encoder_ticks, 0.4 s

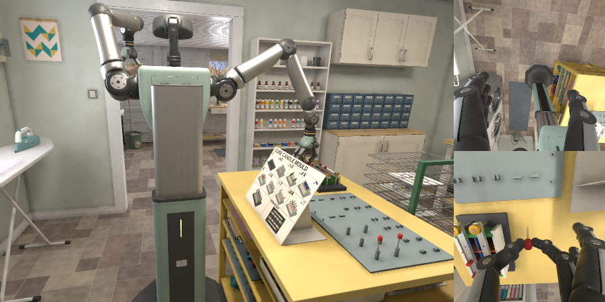R joints 11 128 -109 108 5 20 -10, -24 -673 1008, 0 0 -100, 0 100 0, 8, tips 0 -16 144, 23 78 145, 0 10 146, -23 77 145. L joints 159 16 -143 85 -83 65 -140, 502 223 1435, 0 0 -100, 0 -100 0, 126, tips 0 76 145, 23 -74 147, 0 -74 147, -23 -74 147. Torso joints 864. Base. Camera -1236 81 1432, 93 -24 -26, -25 -97 3
2168,3509,803,3273,2110,2277,1933,8,0,-16,144,23,78,145,0,10,146,-23,77,145,3860,2232,421,3017,1103,2786,455,126,0,76,145,23,-74,147,0,-74,147,-23,-74,147,864,0,0,2048

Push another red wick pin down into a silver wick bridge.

2132,3477,946,3110,2026,2412,2000,0,0,-7,141,23,78,145,0,-5,140,-23,77,146,3861,2233,421,3019,1103,2786,455,126,0,76,145,23,-74,147,0,-74,147,-23,-74,147,864,0,0,2048
